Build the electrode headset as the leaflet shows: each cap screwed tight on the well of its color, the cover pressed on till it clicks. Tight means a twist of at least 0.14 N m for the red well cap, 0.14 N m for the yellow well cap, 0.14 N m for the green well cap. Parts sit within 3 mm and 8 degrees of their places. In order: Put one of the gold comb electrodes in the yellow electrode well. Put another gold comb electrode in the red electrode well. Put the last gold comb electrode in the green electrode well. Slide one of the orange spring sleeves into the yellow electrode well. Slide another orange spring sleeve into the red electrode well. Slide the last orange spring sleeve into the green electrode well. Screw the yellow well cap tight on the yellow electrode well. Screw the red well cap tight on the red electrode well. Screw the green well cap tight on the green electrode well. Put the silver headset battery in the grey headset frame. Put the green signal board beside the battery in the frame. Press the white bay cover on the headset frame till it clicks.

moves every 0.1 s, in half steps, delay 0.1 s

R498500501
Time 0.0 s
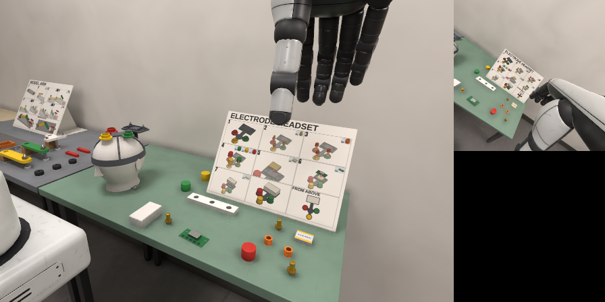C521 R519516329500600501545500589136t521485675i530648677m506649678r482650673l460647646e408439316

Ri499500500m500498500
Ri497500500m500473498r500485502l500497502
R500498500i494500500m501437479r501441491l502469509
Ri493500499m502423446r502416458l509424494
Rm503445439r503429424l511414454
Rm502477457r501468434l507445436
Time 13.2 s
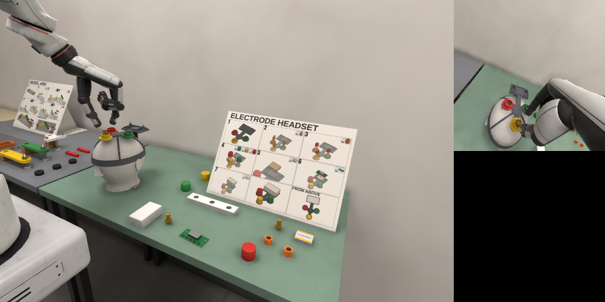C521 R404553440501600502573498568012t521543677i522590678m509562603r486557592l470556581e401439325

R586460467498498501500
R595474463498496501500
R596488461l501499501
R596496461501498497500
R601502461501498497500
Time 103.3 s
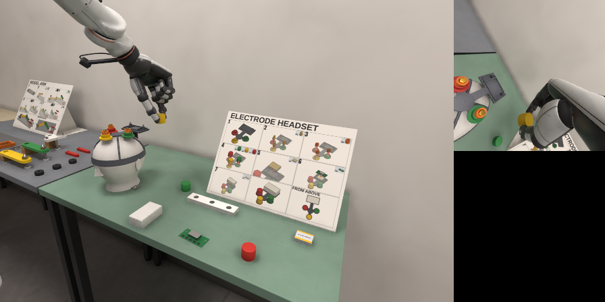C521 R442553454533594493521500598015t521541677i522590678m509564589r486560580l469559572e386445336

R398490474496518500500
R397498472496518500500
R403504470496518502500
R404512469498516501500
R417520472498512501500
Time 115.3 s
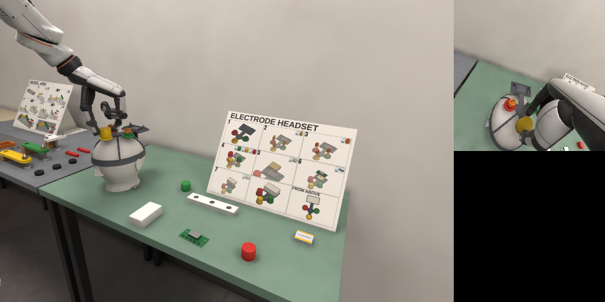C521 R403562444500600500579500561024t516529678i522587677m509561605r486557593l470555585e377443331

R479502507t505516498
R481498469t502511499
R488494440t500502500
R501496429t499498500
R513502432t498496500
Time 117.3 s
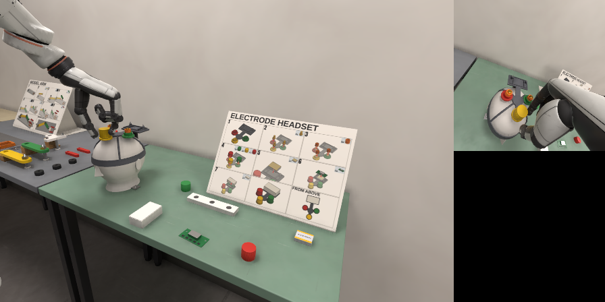C521 R403562435500600501580499561013t521542676i522590677m509562606r486557593l470555585e376441324

R507498554
R499498564
R487498554t503505500i500501501
R482500528t506513499
R484500494t504515498
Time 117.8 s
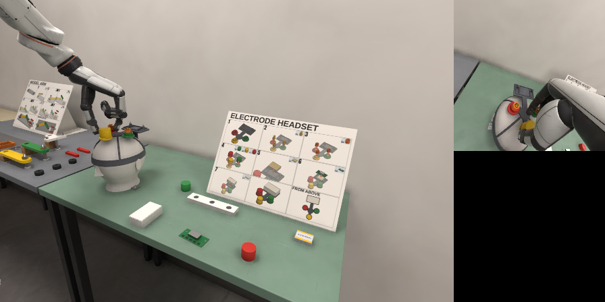C521 R402562447500600500579500561021t521534678i522591678m509562606r486557593l470555585e376444334

R487498457t502511498
R495498436
R505498434t499503499
R516504438t498498500i499493498
R521506464t498495501i500486497
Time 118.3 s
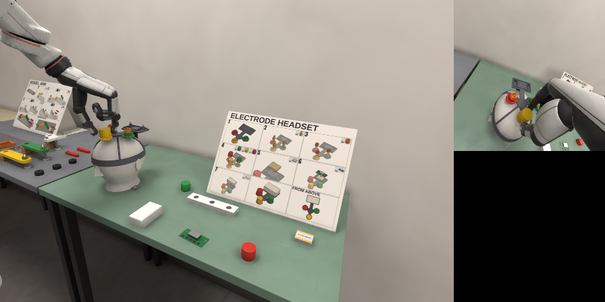C521 R401562436501600501579499561013t523548675i521602680m509562606r486557593l470555585e376441326

R521502503i501488497
R516502539t499497501i500497500
R506502557i500501500
R493496534t500499500
R484492503t505505499i500498500
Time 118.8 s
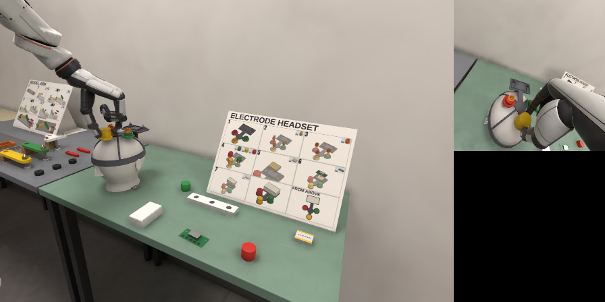C521 R404563441500600500579500561018t514536677i522590678m509562605r486557593l470555585e377442330

R487494495
Ri500501500
Rt501512498i501489497m500500498r499501498l500500498
Rt502522494i503479493m500499495r500500496l501500496
Rt502529491i504472490r500500496
Rm500500495r500500496l501501496
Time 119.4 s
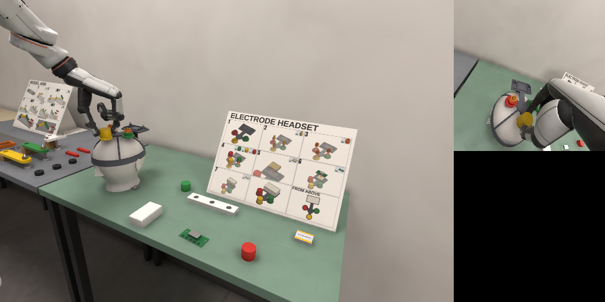C521 R402563441500600501580499561014t519541677i522591678m509562604r486557591l470556583e376442329

Rm500500495r500500496l501501496
Rr500501496
Rm500500496r500501496l500501497
Rm500500496r500501496l500501497
R501498497500502500500
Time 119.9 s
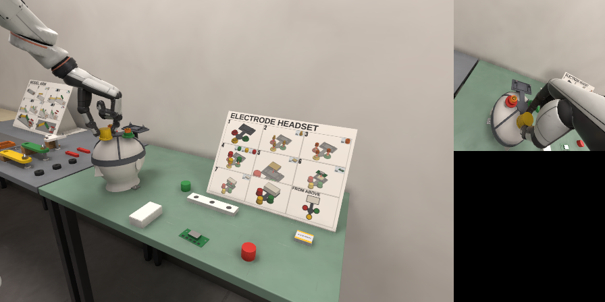C521 R402563441500600501579499561013t519542676i521590678m509561597r486557585l471557577e376442329

R501498497500510500500m500500496r499501497l500501497
R500496496500520500500
R500496496500524500500t503527492m500501497r499502498
R500496496500524500500m500502498l500501499
R500496496498524501500
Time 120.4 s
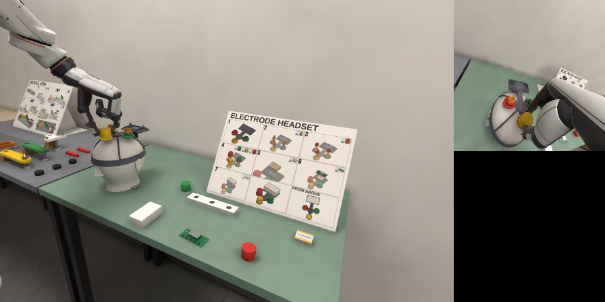C521 R402563441500600501586499550013t516542676i521590678m509562591r486559581l470558573e376443332

R499496494498524501500t507527492i505472490m500501499r500502499l500501499
R499496494500524500500
R499496494500526500500
R500496496498528501500
R500494496498528501500
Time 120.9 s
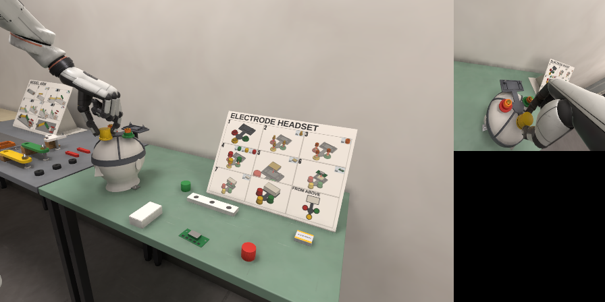C521 R402563440500600501596499530013t515543676i523590678m509564589r486561580l469560572e374445337

R498494496500522500500
R498494495500516500500t510526492i503473490
R498494496498512501500
R500494496498512501500t511526493i503474491
R500494496500512500500
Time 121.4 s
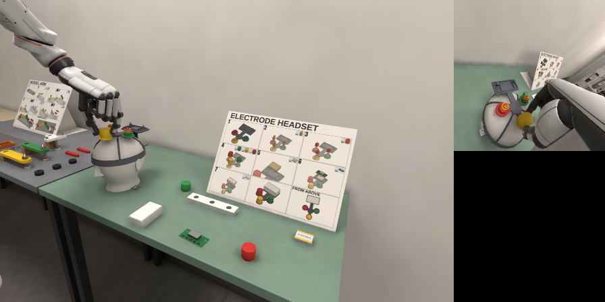C521 R402563440501600501599499512013t514543676i522590678m509564589r486561580l469560572e374447341

R498494496500512500500
R501498497500500500500
hold
Rt512526492i504473490
hold
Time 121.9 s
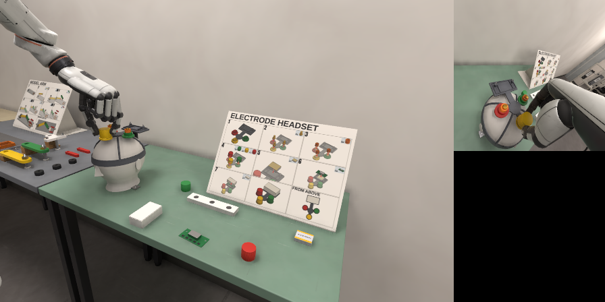C521 R402563440501600501600499508013t515543676i522590678m509564589r486561580l469560572e373447342

hold
Ri503475491
Rt505512497i501488496
R501496497t499500500i500501500
Rt500499500
Rt500499500i500501500
R501496497t501498500i500501500
Rt501497500i500503500
Rt504493500i500508500m500499506r500498506l500499502
Rt505495500i499506500m500499508r500498505l501497507
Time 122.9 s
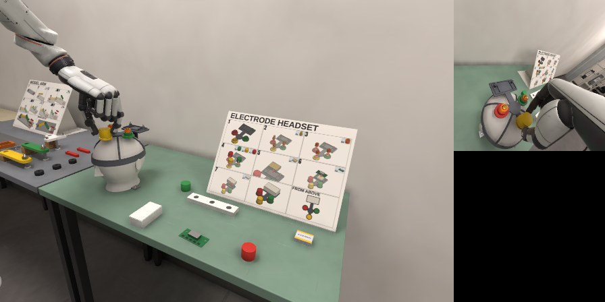C521 R402562440501600501600499508018t515539677i522593678m509564589r486561580l469560572e374447342

Rt505497500i499503500m500500508r500496506l501498505
Rt503500500m500500509r500498507l501498507
Rm500499507r500499506l501499506
Rr500501505
Rm499500503r500500503
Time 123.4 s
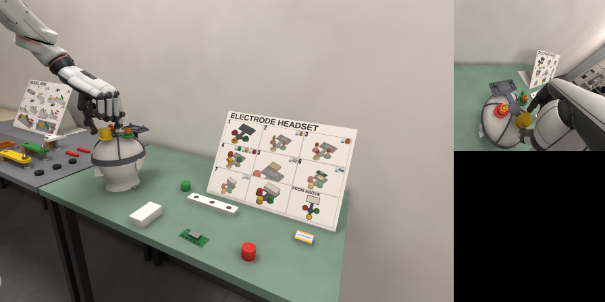C521 R402562440501600501600499507025t520534676i522599678m509562602r486557590l470556581e374447342

Rt501500500r500500502l500499502
R501486497r500500502
R503464497m500500501
R513450490t500497500i499503500
R529450478i500503500
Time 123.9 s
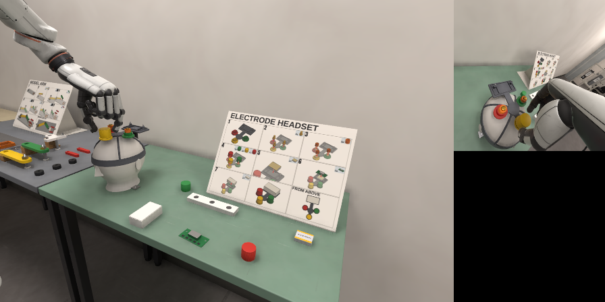C521 R402559440501600500600499507025t521534677i522599678m509562605r486557594l470555585e374446341

R553466463
R576484450i500501500
R587500441
R592508436
R590510437
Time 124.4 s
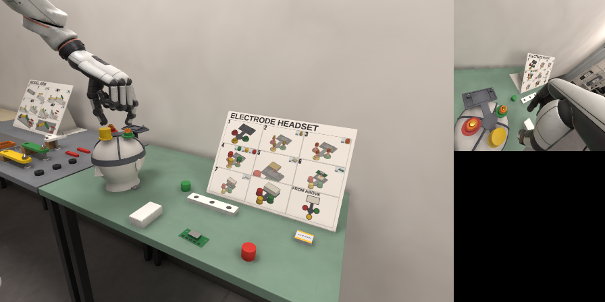C521 R418552430500600501600500508029t521531677i522602678m509562605r486557594l470555585e378442329

R585512440
R583516440499502498500
R585522440
R584524442501502497500
R583528440
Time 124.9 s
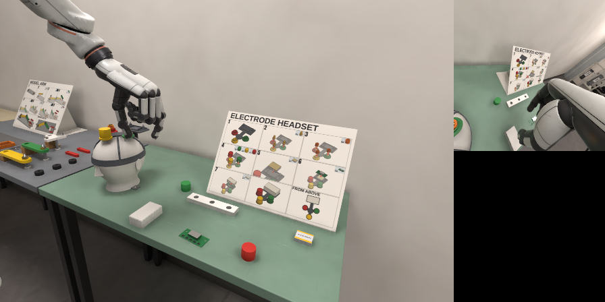C521 R442557413499600500600501507029t521531677i522602678m509562605r486557594l470555585e381440321

R583528440
R583524440
R585524440
R581530441
R582536443
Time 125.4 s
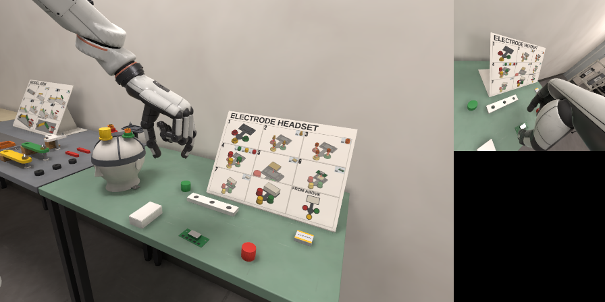C521 R465564397499600501600501507029t521531677i522602678m509562605r486557594l470555585e385440319

R584538444498502496500
R583540447
R580540448501502497500
R579542446
R579544446
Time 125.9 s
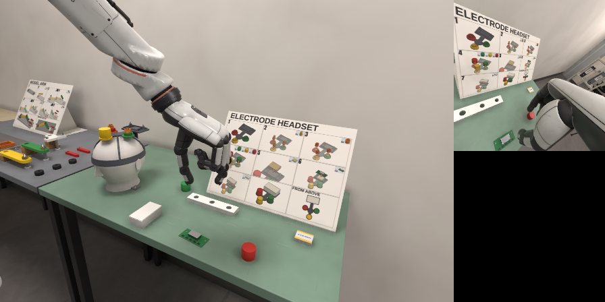C521 R487575383499600501600501507029t521531677i522602678m509562605r486557594l470555585e396443323

R576548450
R572552452498502496500
R565560455
R554568460
R538568472501502497500
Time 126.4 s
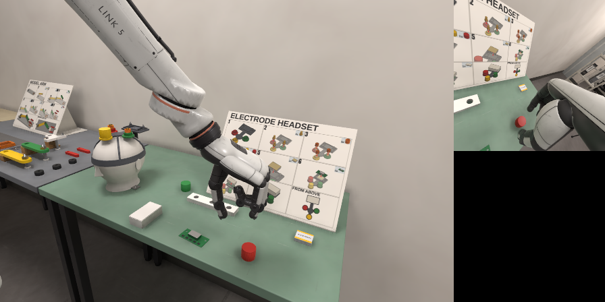C521 R508590369499600500600501506029t521531677i522602678m509562605r486557594l470555585e414450326

R518554492
R504534500
hold
R499498503
hold
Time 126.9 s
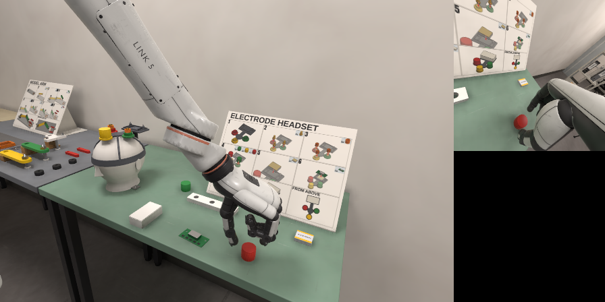C521 R513603365499600501600501505029t521531677i522602678m509562605r486557594l470555585e423457329

hold
hold
hold
R498500501
hold
R498498501
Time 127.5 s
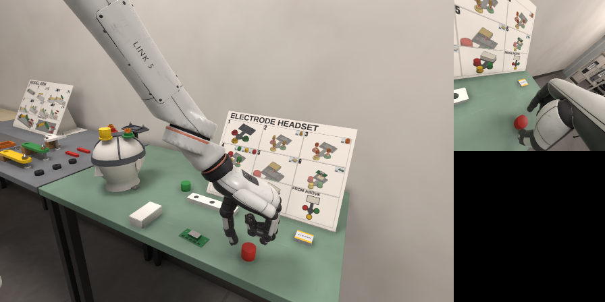C521 R513603366500600501600500505029t521531677i522602678m509562605r486557594l470555585e423457329

hold
hold
R499510498
R499524498
R499532498
R500526500t500503500i499498500
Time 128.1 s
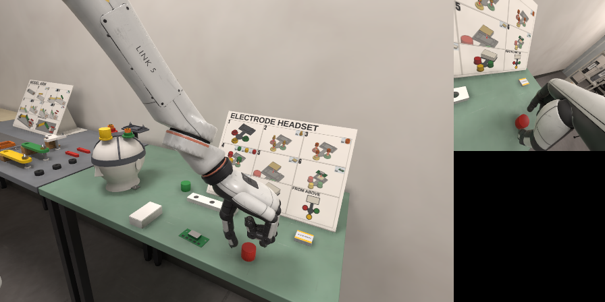C521 R513605366500600500600500505029t521531677i522602678m509562605r486557594l470555585e425458330

R499518498499500498500t500505500i499496500
R499508498i500496500
Rt500504500i500495500
Rt500504500i500495500
Ri500495500
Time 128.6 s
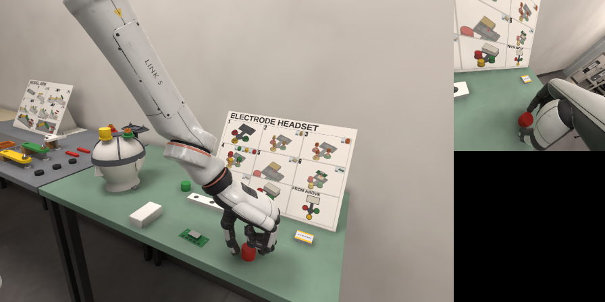C521 R513610366500600500600500505022t521536676i521598678m509561605r486557594l470555585e428461332

Rt500504500i500495500
Rt500504500i500495500
Rt500504500i500495500
Rt500502499i500496499r500500499
Rt501508497i501491497m500500497r500500496l500501497
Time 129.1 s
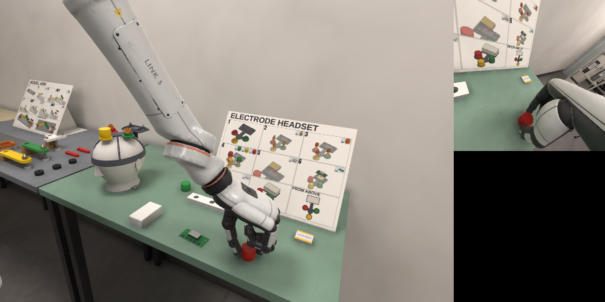C521 R513610366500600500600500505015t521540677i522593679m509561605r486557594l470555585e428461332

R497496499t501514496i502485495m500500495l501501496
R496476502t501516496i502485496r500500496
R491452504i502486496m500500495r500500496l501501496
R476430515500498500500m500500496r500500496
R460420529m500500496r500501496l501501497
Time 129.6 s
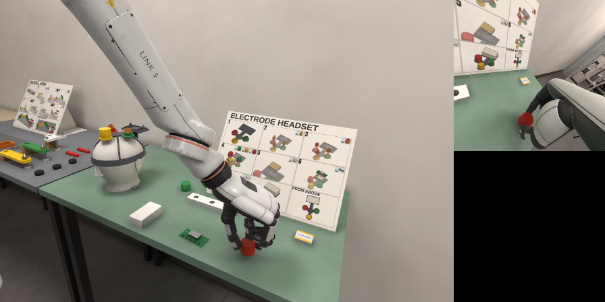C521 R513605366501600500600499505014t522541676i522591678m509562600r486557589l470556580e424458331

R444424541500496500500m500500496r500501496l500501497
R433436550m500500496r500501496l500501497
R430448554499496503500m500500496r499501496l500501497
R430452558m500500496r499501497l500501497
R428458559499496503500
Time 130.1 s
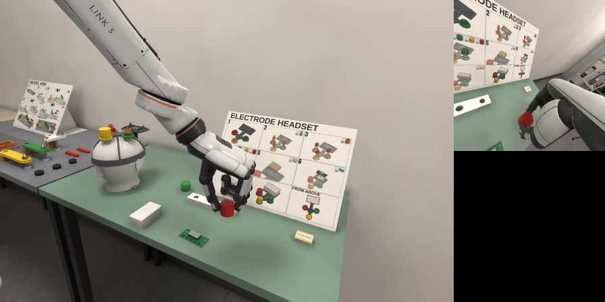C521 R498586378502600501600498508014t522541676i522591678m509562593r486558583l470558575e407448328

R422460560m500501497r500502498l500501498
R422460560502496504500
R423460562502494504500
R426466560
R426470560499496503500
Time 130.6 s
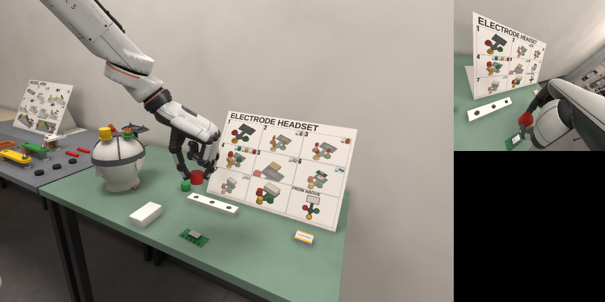C521 R478574395502600501599498511014t522541676i522591678m509563589r486560580l469559572e393443326

R425468558499494503500
R425462558
R425462563500496504500
R422466566500496504500
R419468568501496502500
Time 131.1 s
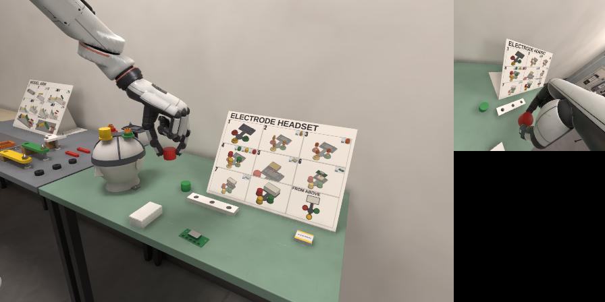C521 R459566409502600500599498513014t522541676i522591678m509563589r486560580l469559572e386442326

R419470563501496502500
R422470564499494503500
R423472563
R421474562502496504500
R416472562502496504500
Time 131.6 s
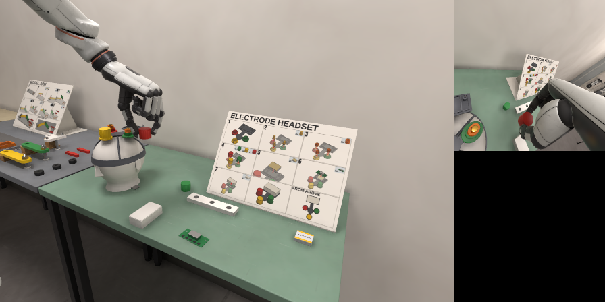C521 R436557429501600500598499517014t522541676i522591678m509563589r486560580l469559572e382443331

R418474561501496502500
R420478565501496502500
R420484565499496503500
R421488562501496502500
R428498555501496502500
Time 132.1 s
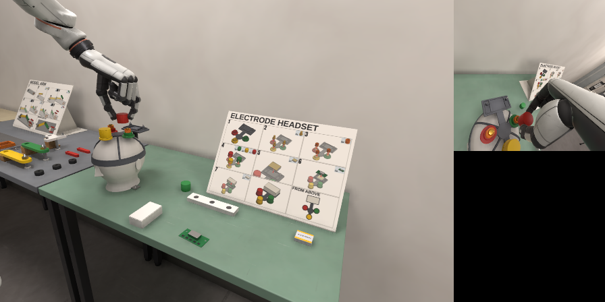C521 R413551447501600500598499520014t522541676i522591678m509563589r486560580l469559572e377446340

R437508546
R462524528
R486532513
R501522502
hold
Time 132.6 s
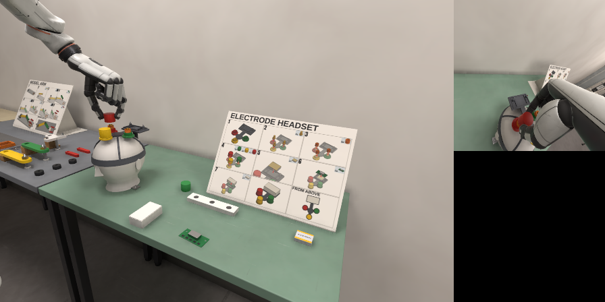C521 R399555458500600499598500522014t522541676i522591678m509563589r486560580l469559572e373451350

hold
hold
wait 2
R502498495
hold
hold
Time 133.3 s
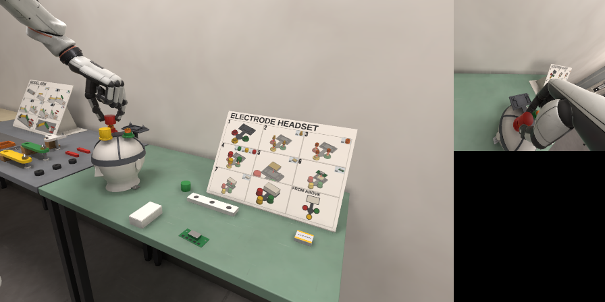C521 R399556458500600500598500522014t522541676i522591678m509563589r486560580l469559572e373451350

hold
R503500497
R502504495
R502508495503500503500
R501508493508500503500
R502506490512500503500
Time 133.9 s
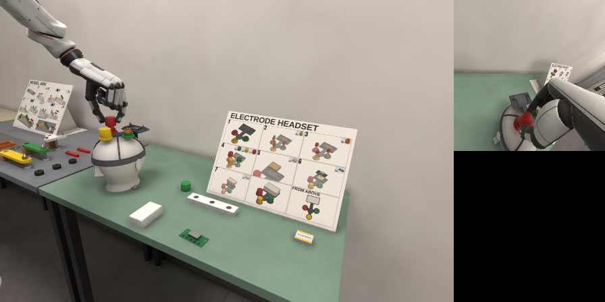C521 R400558457499600502598501522014t522541676i522591678m509563589r486560580l469559572e373451350

R503506488514500502500
R503506488514500502500
R500506491
R500504496
R500502500
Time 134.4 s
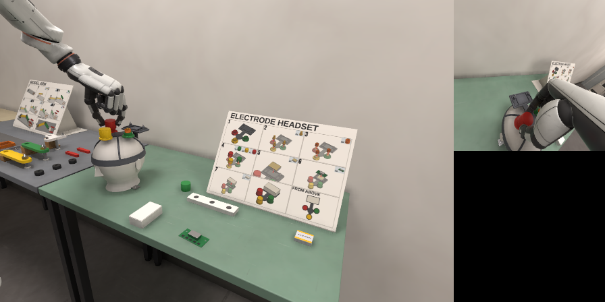C521 R400560456497599511598500522014t522541676i522591678m509563589r486560580l469559572e374448345

R501500502
R499498503496500500500
R499498503493500499500
R499498503490500498500
R501498502488500497500
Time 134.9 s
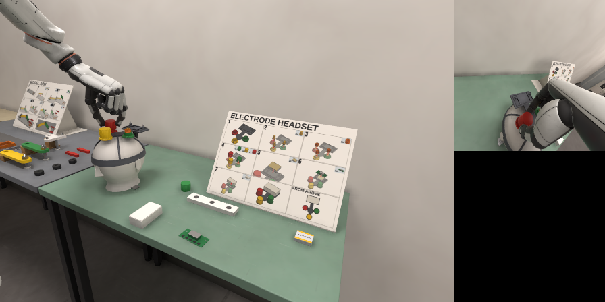C521 R399560457498600507598501522014t522541676i522591678m509563589r486560580l469559572e374450347

R500500500490500498500
R499502498493500499500
R501502497
R503502497
R500496496
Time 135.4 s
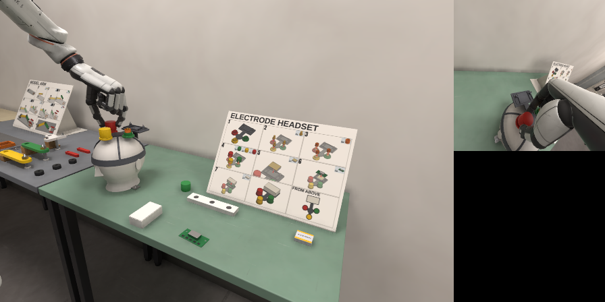C521 R399561457499600500598501522014t522541676i522591678m509563589r486560580l469559572e373452351

hold
hold
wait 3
R503498497500514500500
R503498497500530500500
R503498497500536500500
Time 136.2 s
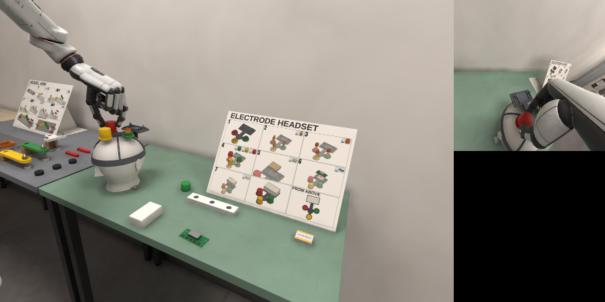C521 R399561457499600500599501515014t522541676i522591678m509563589r486560580l469559572e373453352

R503498497500536500500
R503498497500536500500
R503498497500534500500t500512497i501490497m500501500
R503496497498524501500t500504499i500497499
R503496497498514501500t500499500i500501500m500499500
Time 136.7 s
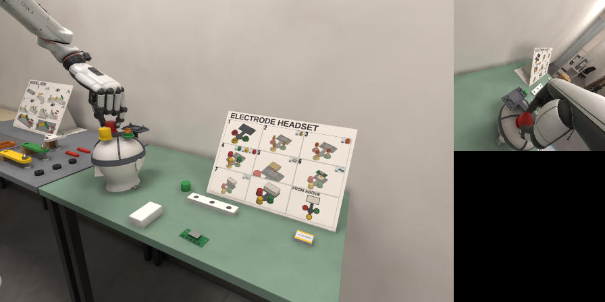C521 R399561457500600501598501482015t522541676i522591677m509563589r486560580l469559572e372458360

R503498497500506500500t500499500i500501500m500499500
R500498500499502498500t500501500
R489498501
R478498499t500501500i499502500m499499517r500497514l501496512
R471498480t500505499i500495499m500499515r500497513l501496511
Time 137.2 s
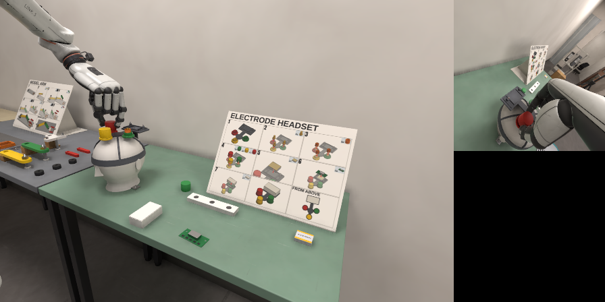C521 R398561457500600500597500478018t521540676i521596678m509562589r486560580l469559573e372461363

R471498460t501511498i502485497m500500508r500499506l501498506
R489496466t501515496i503478495m500500496r500500496l501501497
R516496486r500500496
R542498514t500507498i501491498m500500496r500500496l501501497
R556498536t500501500i500498500m500500496r500501496l500501497
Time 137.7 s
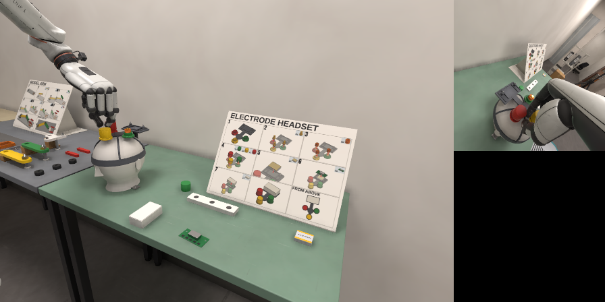C521 R397561452500600500597500478000t522555673i523581674m509561598r486557587l470557579e371457359

R553496553t501486504i498512504m500501507r500500507l500499506
R543496560t508489504i498513504
R517500547t517498503i498511503
R494504516t519512501i500501500m500501503l500500502
R464502479t512510499
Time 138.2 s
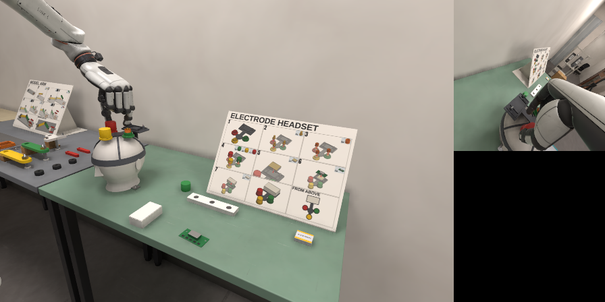C521 R404561463500600499598500478021t518535678i521594679m509561604r486557594l470556584e374464367

R448498458t505505499i500498499
R451498450t498502499
R463500453t495500500i500495499
R488500468i501490499
R518500487t498500500i501491499
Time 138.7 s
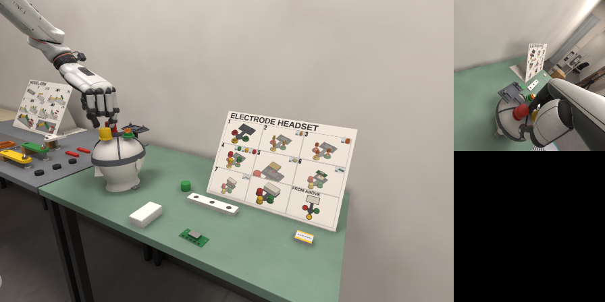C521 R394561452501600501598500478015t523541677i521594679m509562605r486557594l470556585e370458360

R544498511i500497499
R554496532i499501500
R549496544
R539496546i500502500
R514500531t506514498i500501500
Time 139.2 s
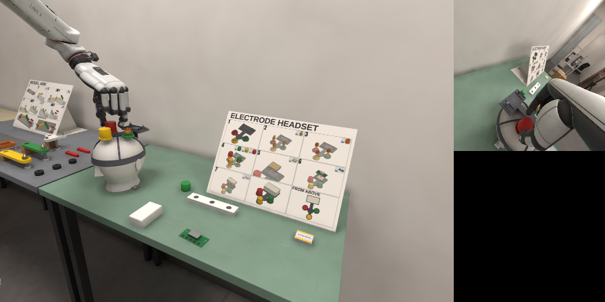C521 R403561459500600500598500478026t518529678i521590678m509562605r486557594l470556585e373461363

R486500508t503515497
R458500484t502511498
R444500464
R452498452t499503500
R468500449t498498501
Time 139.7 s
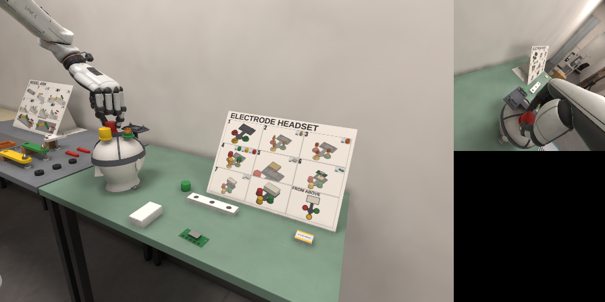C521 R397561458501600500598499478013t524547676i521600680m509562605r486557594l470556585e371462364

R491500465t498495501i501488498
R518498487i501490498
R545500512t499496500i500497499
R558502531i500501500
R548500542
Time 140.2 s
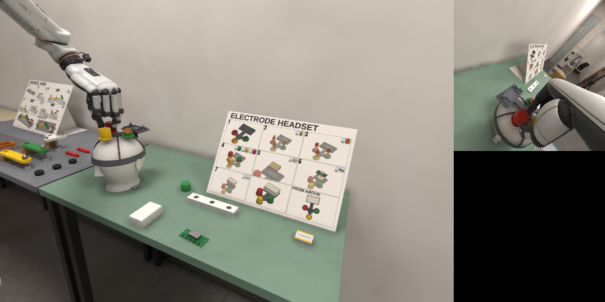C521 R400562454500600500598500478015t519539677i522589677m509562605r486557594l470556585e372458360

R536498545t505507500
R514500531t507515498
R489500509t504516498
R459498483t502511498
R446498463t501506499
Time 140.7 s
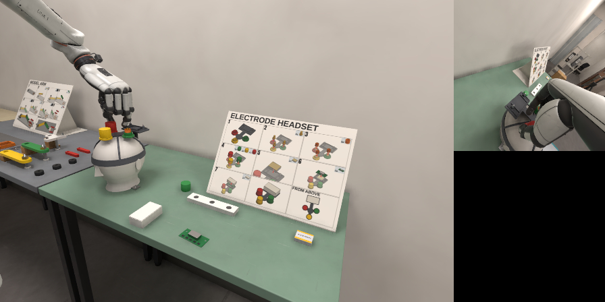C521 R402562462500600500597500478011t523544676i522590678m509562605r486557594l470556585e373464367

R452498454t499503499
R469500451t498500500
R491500465t498496501i500489499
R518500487t498494501i500490498
R543500513i500496499
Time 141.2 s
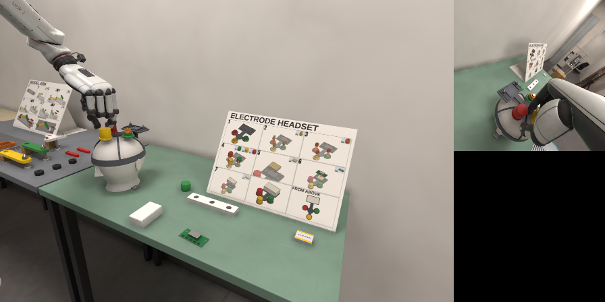C521 R395562452501600501598499478010t522545676i522591678m509562605r486557594l470556585e370458359

R557500533i500501500
R549498544
R536498545
R513500529t507516498
R488500508t504515498
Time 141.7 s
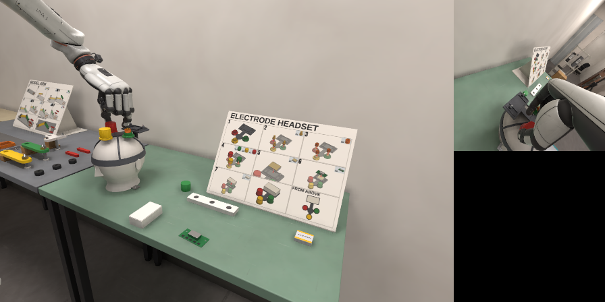C521 R404562461500600500598500478023t520532678i522590678m509562605r486557594l470556585e374463366

R459498481t502509498
R446498463t499500500
R452498452t497497501
R465500448t497496501
R488500464i500490498
